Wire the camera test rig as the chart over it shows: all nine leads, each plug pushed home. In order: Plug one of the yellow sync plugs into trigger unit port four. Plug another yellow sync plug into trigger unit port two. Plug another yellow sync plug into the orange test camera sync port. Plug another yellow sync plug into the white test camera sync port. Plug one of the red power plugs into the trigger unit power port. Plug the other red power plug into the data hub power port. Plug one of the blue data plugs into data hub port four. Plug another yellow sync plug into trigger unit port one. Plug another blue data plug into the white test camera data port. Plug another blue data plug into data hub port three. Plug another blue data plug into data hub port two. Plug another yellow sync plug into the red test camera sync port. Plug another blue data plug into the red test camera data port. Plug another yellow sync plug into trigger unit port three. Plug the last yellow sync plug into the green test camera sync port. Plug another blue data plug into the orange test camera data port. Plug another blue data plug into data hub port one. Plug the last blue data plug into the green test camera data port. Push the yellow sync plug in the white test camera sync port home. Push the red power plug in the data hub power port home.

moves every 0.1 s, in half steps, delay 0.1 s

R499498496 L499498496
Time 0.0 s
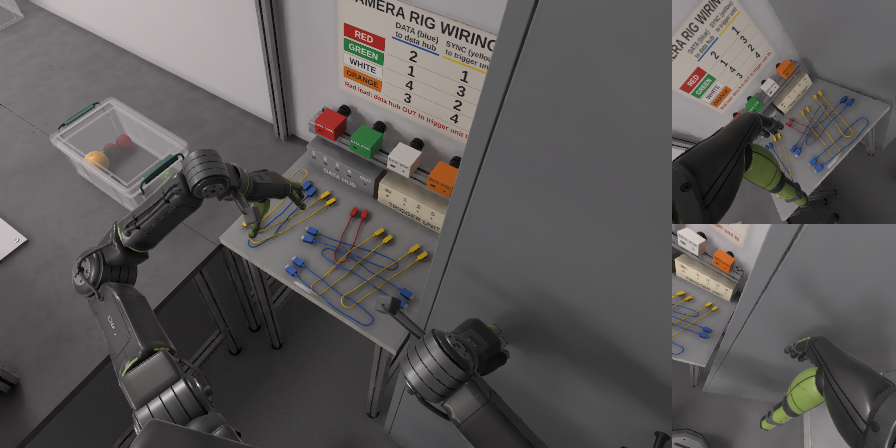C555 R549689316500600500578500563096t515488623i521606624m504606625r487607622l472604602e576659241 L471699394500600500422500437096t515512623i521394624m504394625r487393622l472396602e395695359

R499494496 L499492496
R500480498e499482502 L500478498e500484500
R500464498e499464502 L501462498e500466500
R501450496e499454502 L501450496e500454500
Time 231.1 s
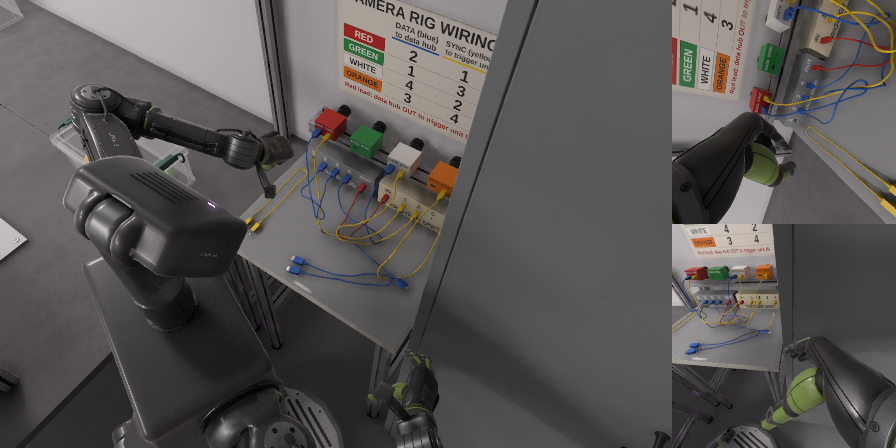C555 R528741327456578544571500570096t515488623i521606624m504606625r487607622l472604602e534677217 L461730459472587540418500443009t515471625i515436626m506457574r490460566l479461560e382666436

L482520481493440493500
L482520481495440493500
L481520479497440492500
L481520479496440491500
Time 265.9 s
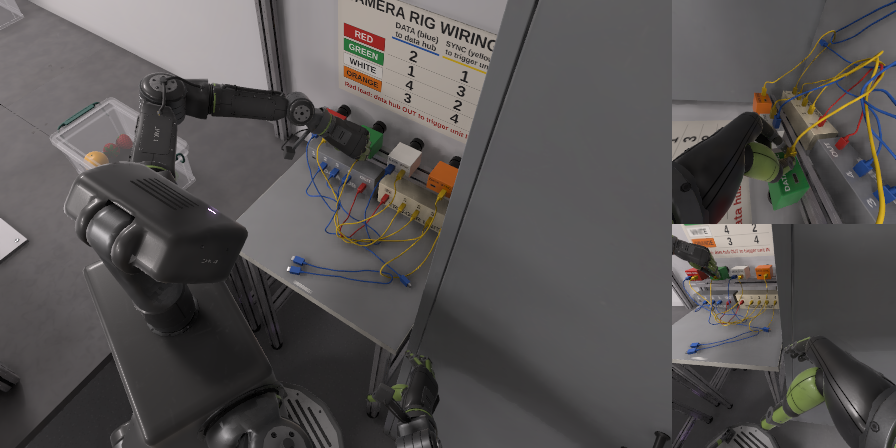C555 R528741326456578545571500570096t515488623i521606624m504606625r487607622l472604602e534678217 L517730467540579547424500565000t517463624i516443626m506455563r490457556l478458551e412668446

hold
L503498518
L502498506504488499500
L500500493503482500500
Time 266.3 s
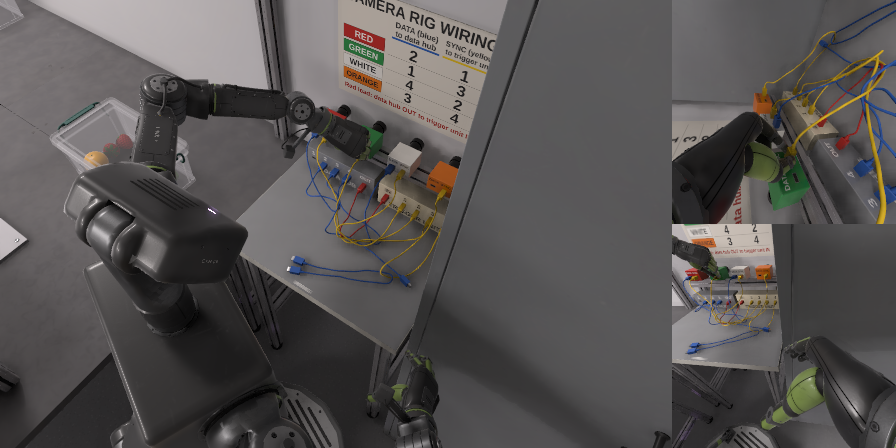C555 R528741326456578545571500570096t515488623i521606624m504606625r487607622l472604602e534678217 L517730468540579547424500565000t518462624i516443626m506455563r490457556l478458551e412668446

L500498493500486497500
hold
Lt502477490i505526488
Lt502476490
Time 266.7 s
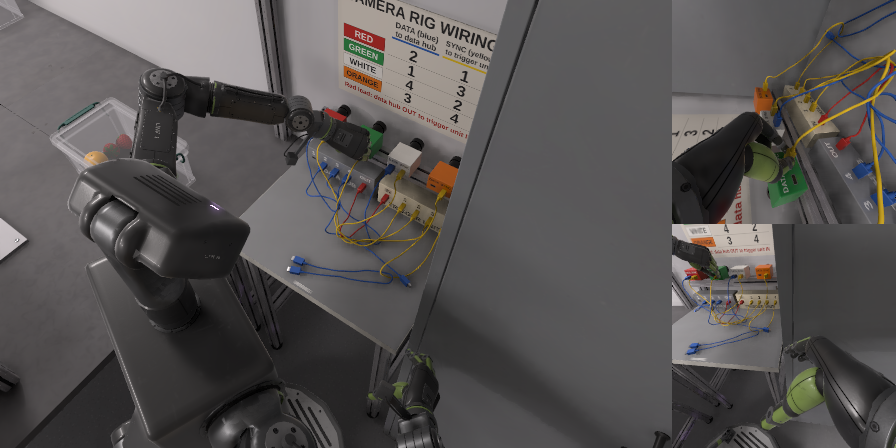C555 R529741327456578544571501570096t515488623i521606624m504606625r487607622l472604602e534678217 L517730467537578550419501558000t516463624i516443626m506455563r490457556l478458551e411665446

Lt502480492i504522491
Lt501493498i501508498
Lt500501500i499499500
L499498498t500503500i499497500
Lt500504499i499495499
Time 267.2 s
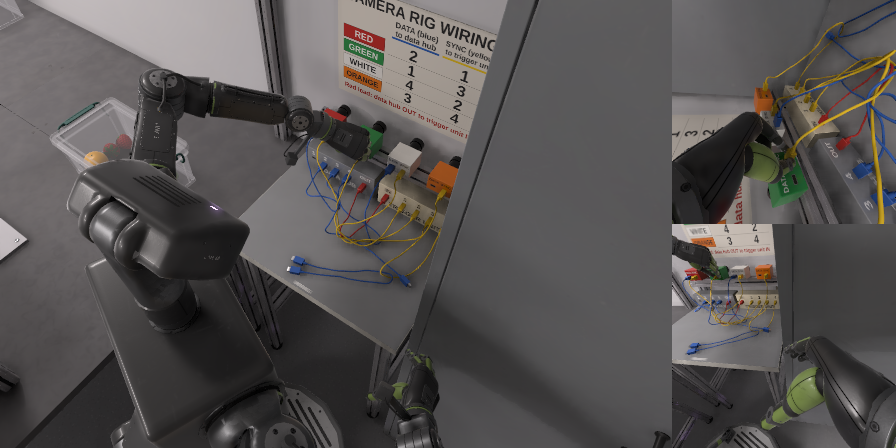C555 R528741327456578544571500570096t515488623i521606624m504606625r487607622l472604602e534678217 L517730467537578550419501558002t516465624i516441626m506455563r490457556l478458551e411665446

Lt500506500i500493499m500501505r500502503l500501501
Li499495499m500501504r500503504l501502505
Lt500502501i500498500m500501508r500501505l500501504
L498498497t499500500m500500504r500501503l500501503
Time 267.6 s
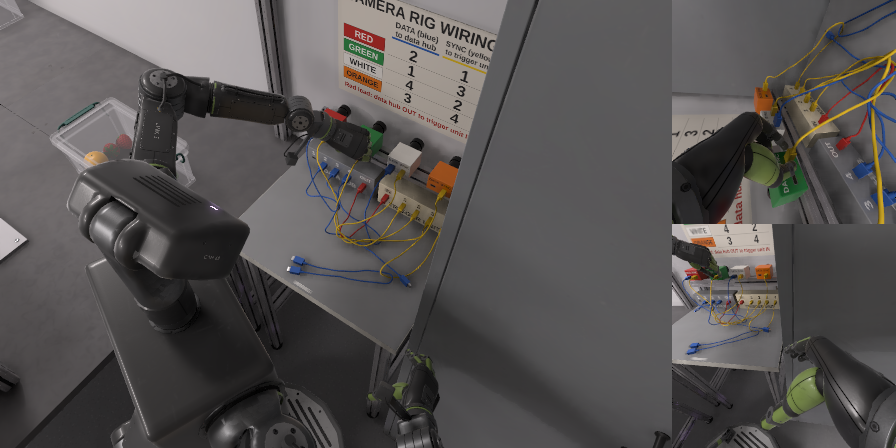C555 R528741327456578544571500570096t515488623i521606624m504606625r487607622l472604602e534678217 L517730467537578551419501558010t516471624i515435625m506456566r490459558l478460553e411665446

L494492492m500499504r500500502l500500502
L489486484m500500502r500500502
L481478467500504503500m500500502r500500502l501500502e481490497
L477472450500508503500m500500502r500500502e474486494
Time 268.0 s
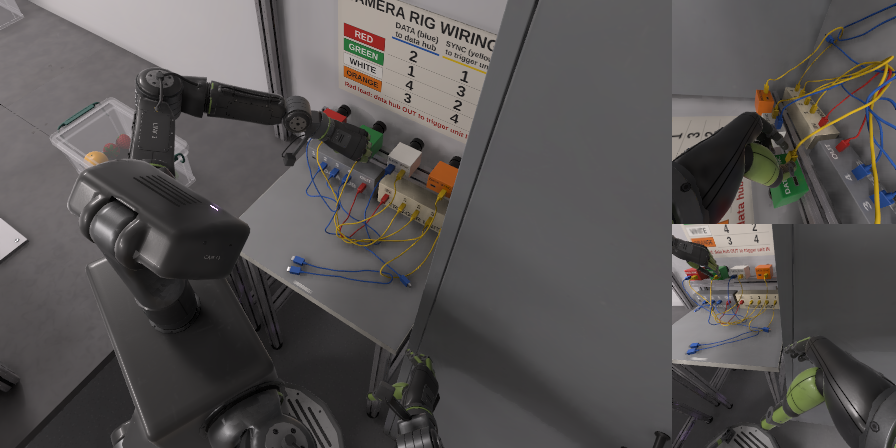C555 R528741327456578544571501570096t515488623i521606624m504606625r487607622l472604602e534678217 L515728464537578550419500559010t515471624i515435625m506456571r490459562l478460557e410664446

L472470432498518504500m500500502r500500502l500500502
L470474419497526510500r500500502l500500502
L482482415498534511500m500500501r500500502
L502500418498542514500
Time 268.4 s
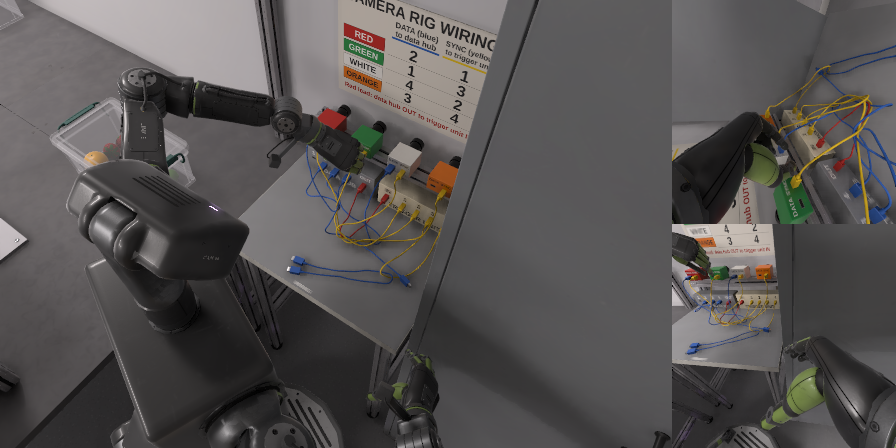C555 R528741327456578544571500570096t515488623i521606624m504606625r487607622l472604602e534678217 L510723449540581544429497570010t515471624i515435625m507457573r490459565l478461559e403663444

L522514423497550517500
L537524428498554518500
L544528430500554517500e595494510
L545530432503554518500e607496503
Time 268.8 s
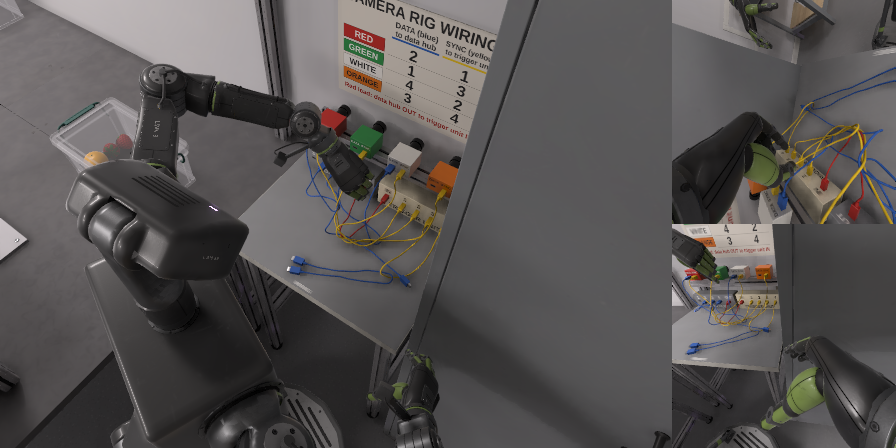C555 R528741327456578544571500570096t515488623i521606624m504606625r487607622l472604602e534678217 L516727432543586527461491592010t515471624i515436625m507456574r490459566l478461559e414662446

L541530433505554518500e607502496
L540530431507554517500e608508488
L540528431509554513500e610510479
L541528430511554512500e610506469
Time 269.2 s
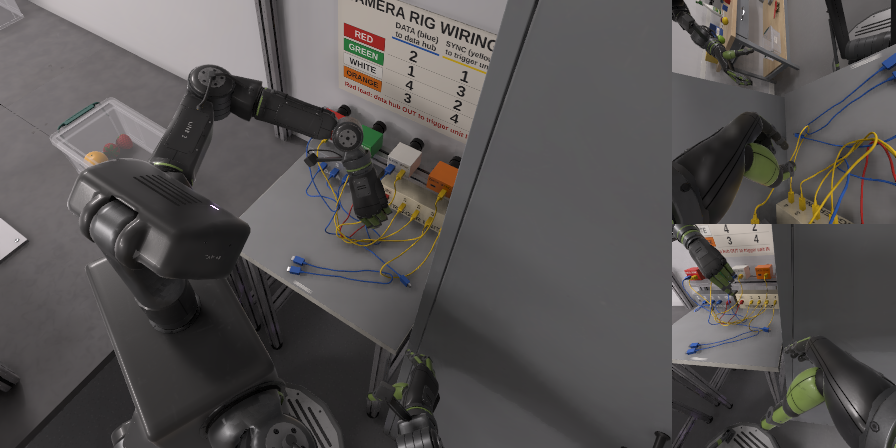C555 R529741327456578544571501570096t515488623i521606624m504606625r487607622l472604602e534678217 L524733419540590515497485599010t515471624i515436625m507456574r490459566l478461559e437663446

L538530429512552514500
L537530430514552512500
L536530436514550510500
L531534444513544508500
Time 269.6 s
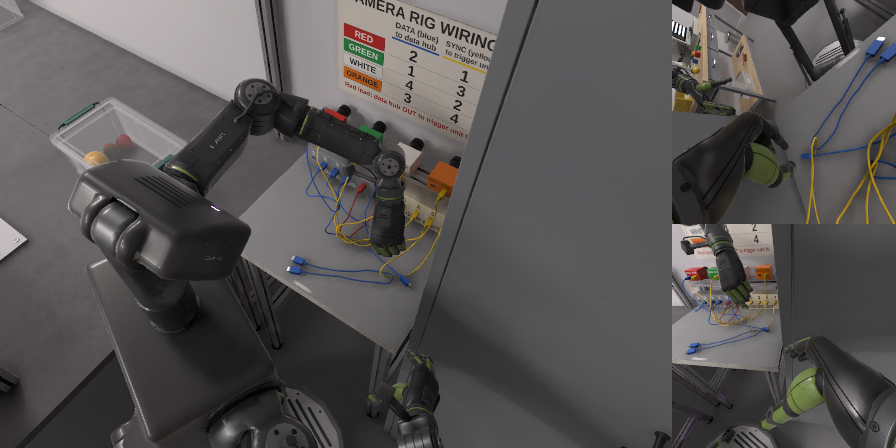C555 R529741327456578544571500570096t515488623i521606624m504606625r487607622l472604602e534678216 L533740403535593507538479590010t515471624i515436625m507456574r490459566l478461559e460665437

L525544463511534505500e566522451
L520552486508524501500e546526461
L514558502506516501500e534536469
L512558506504512499500e523538474
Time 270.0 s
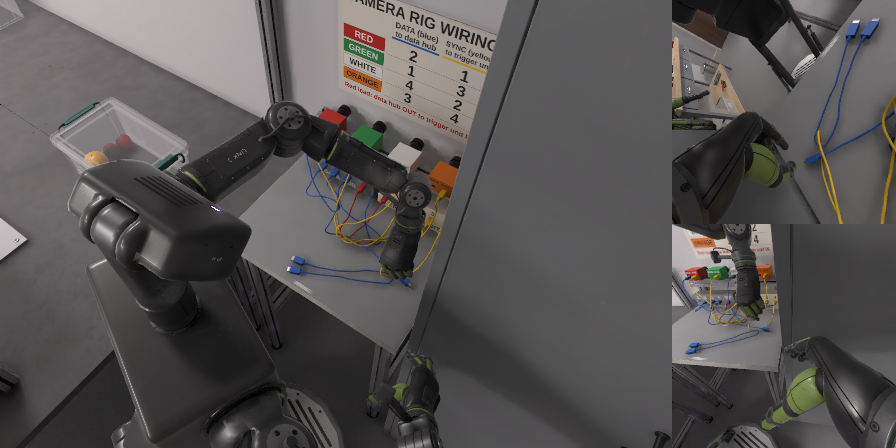C555 R529741327456578544571500570096t515488623i521606624m504606625r487607622l472604602e534678217 L539750395533594506562474574010t515471624i515436625m507456574r490459566l478461559e475670427

L506546505503508500500e515532480
L502526503502506499500e512518486
L498514501
hold
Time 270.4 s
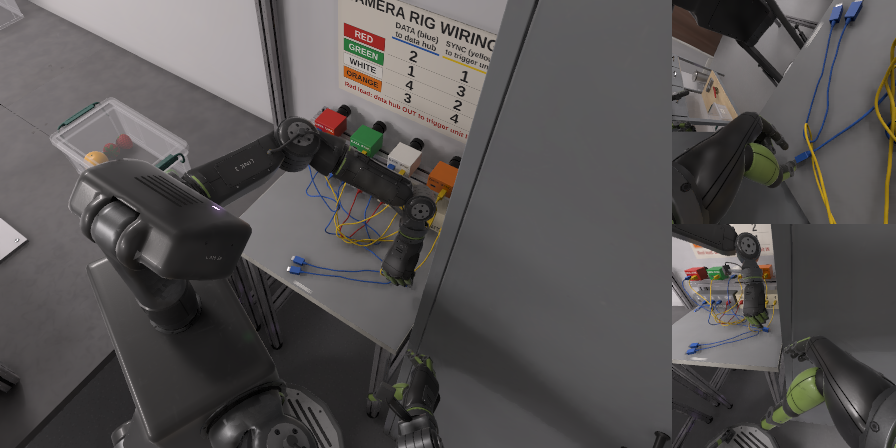C555 R529741327456578544571500570096t515488623i521606624m504606625r487607622l472604602e534678217 L541760396533594505567473569010t515471624i515436625m507456574r490459566l478461559e479677423

L498496501
hold
hold
hold
L496498501
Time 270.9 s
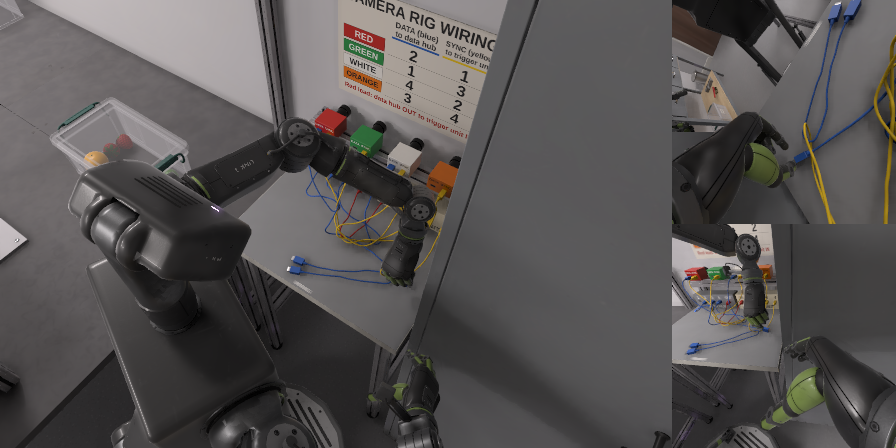C555 R529741327456578544571500570096t515488623i521606624m504606625r487607622l472604602e534678216 L542761396533594505567473569010t515471624i515436625m507456574r490459566l478461559e479677422

hold
L497498502
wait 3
L500504503
L501510504
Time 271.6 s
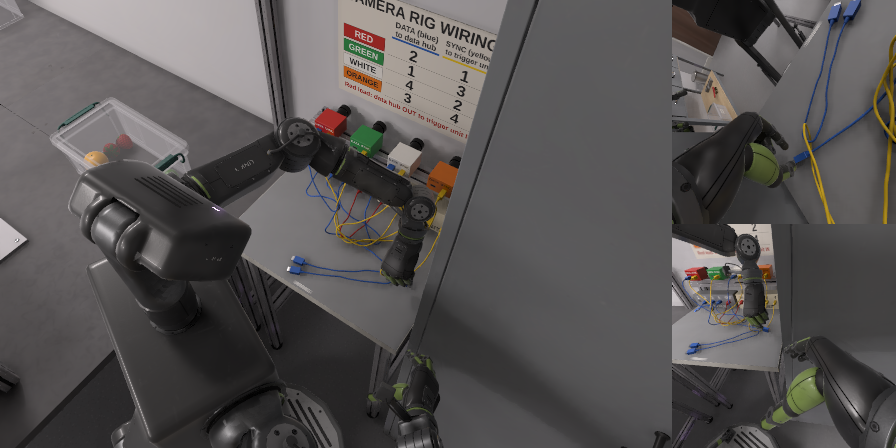C555 R529741327455578544571500570096t515488623i521606624m504606625r487607622l472604602e534678216 L541761396533594505567473569010t515471624i515436625m507456574r490459566l478461559e479677423

L501520504
L502526506
L502526506
L500524503
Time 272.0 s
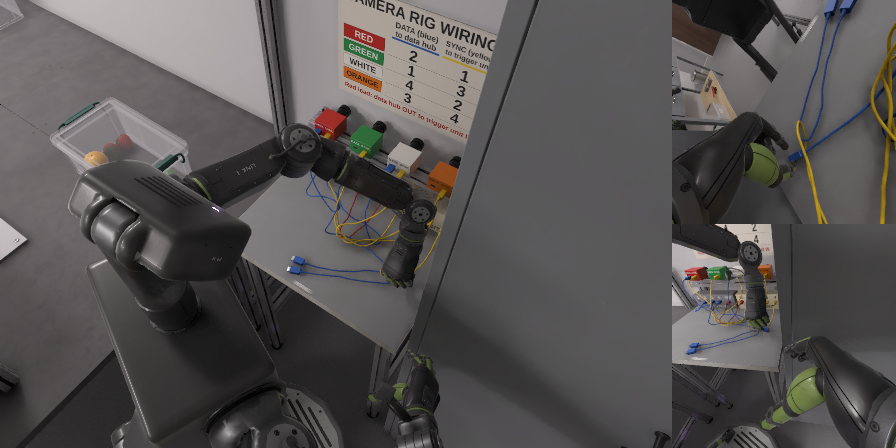C555 R529741327456578544571500570096t515488623i521606624m504606625r487607622l472604602e534678216 L542765397533594505567473569010t515471624i515436625m507456574r490459566l478461559e480680421

L498518501
L497512500
hold
hold
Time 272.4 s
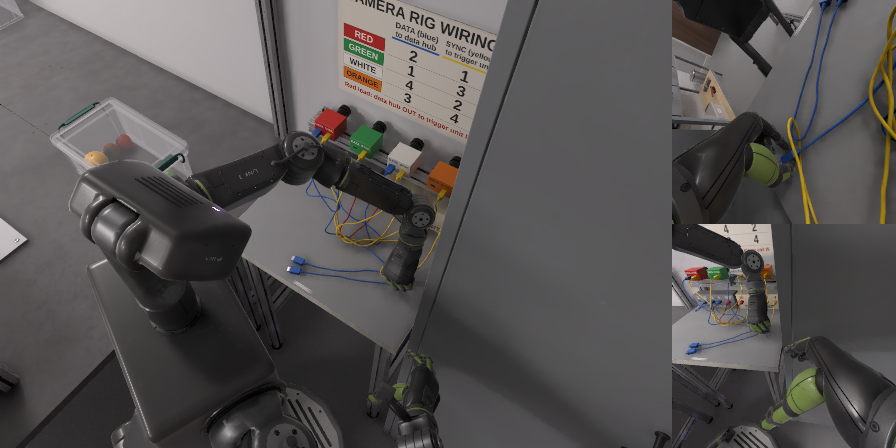C555 R529741327456578544571500570096t515488623i521606624m504606625r487607622l472604602e534678216 L543770397533594505567473569009t515471624i516436625m507456574r490459566l478461559e481684420

Lt500496500i500503500
hold
Li500504500
Lt500497500i500504500
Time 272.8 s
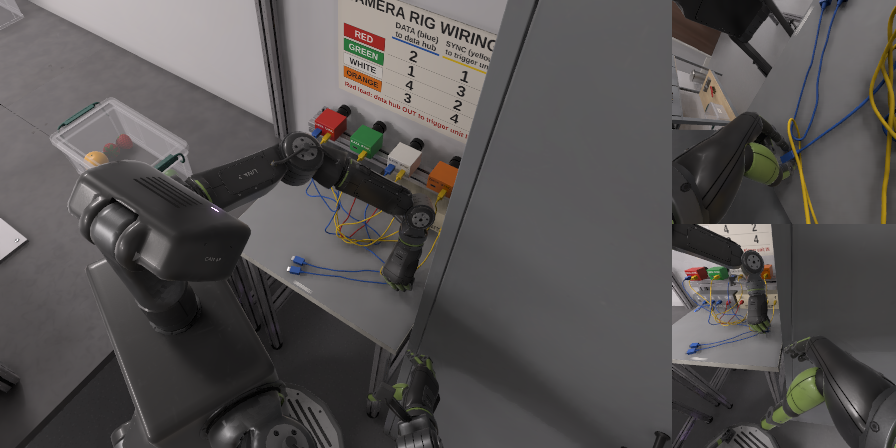C555 R529741327456578544571500570096t515488623i521606624m504606625r487607622l472604602e534678217 L543770397533594505567473569006t515468624i516439625m507456574r490459566l478461559e481684420

Lt500497500
Lt500497500i500504500
Lt500497499i500503499
L499494496t501488496i502512495m500500498r500500498l501500498
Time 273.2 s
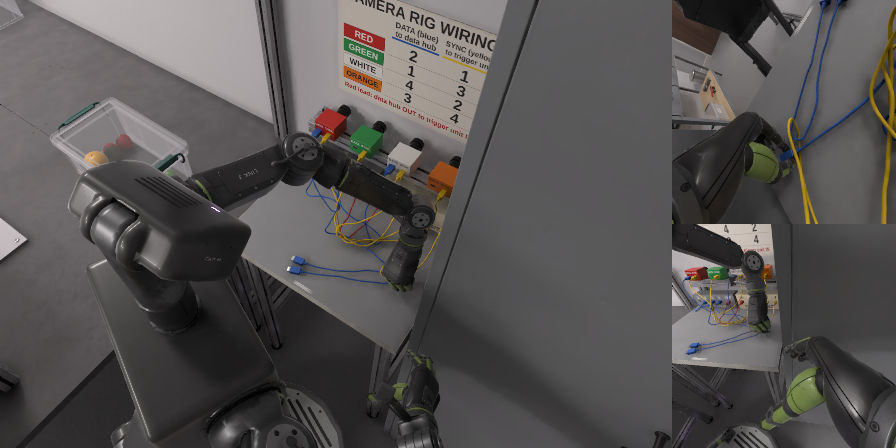C555 R529741327456578544571500570096t515488623i521606624m504606625r487607622l472604602e534678217 L543770397533594505567473569002t515466624i516442625m507456574r490459566l478461559e481684420

L501486492500498500500t503479492i504520491m500500497r500500497
L504480478499494498500t502480492m500500497l501500497
L506482464498488497500t501488496i501511496m500500497r500500497e509486496
L508488453498482497500t501493498i497509497m500500497r500500497l501500498
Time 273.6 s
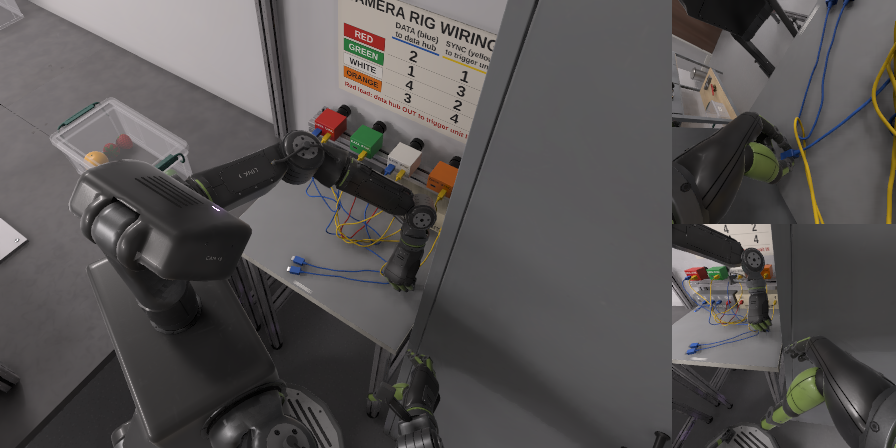C555 R529741327455578544571500570096t515488623i521606624m504606625r487607622l472604602e534678216 L543768395533594506566473570000t515463623i521444625m507456571r490459563l479460557e481683420

L508494448497478495500t503493498i497510496m500500497l500500498
L504496453497474492500i500510496m500500497r500500497l500500498
L496498463497472492500m500500497l500500498
L490500475497470492500
